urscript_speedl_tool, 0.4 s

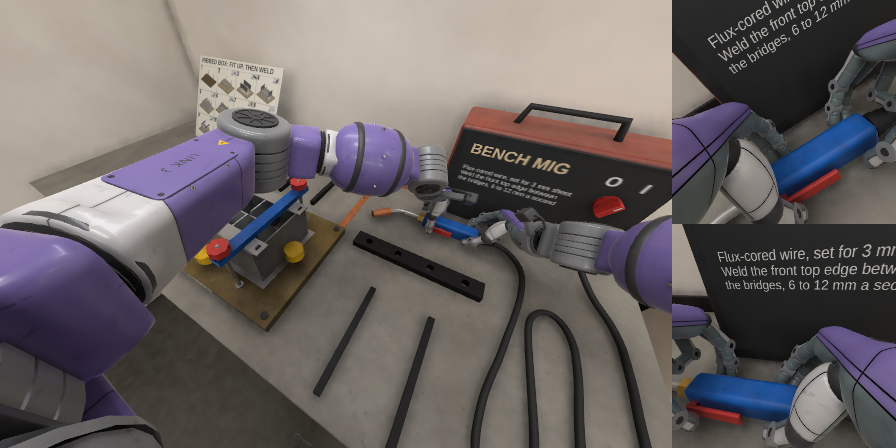R 329 418 377, -50 80 34, 57 0 82, 42, tips 15 18 124, 23 75 126, 6 75 125, -10 40 65. L 253 419 421, 10 99 -7, -57 0 -82, 51, tips 15 -13 124, 23 -80 125, 6 -80 125, -10 -40 66. Base. Camera 439, 0 71 70, 100 0 0

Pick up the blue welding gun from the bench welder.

speedl(in_tool([-0.002, 0.002, 0.003, 0.07, 0.01, -0.09]), a=5) # right
rq_move(145) # right
set_thumb([0.000, 0.000, 0.000]) # right
set_index([0.000, 0.000, 0.000]) # right
set_middle([0.000, 0.003, 0.001]) # right
set_ring([0.000, -0.001, 0.003]) # right
speedl(in_tool([0.001, 0.005, -0.001, 0.01, 0.00, -0.09]), a=5) # left
rq_move(118) # left
set_thumb([0.000, 0.000, 0.000]) # left
set_index([0.000, 0.000, 0.000]) # left
set_middle([0.000, 0.000, 0.000]) # left
set_ring([0.000, 0.000, 0.000]) # left
set_base([0.000, 0.000, 0.000])
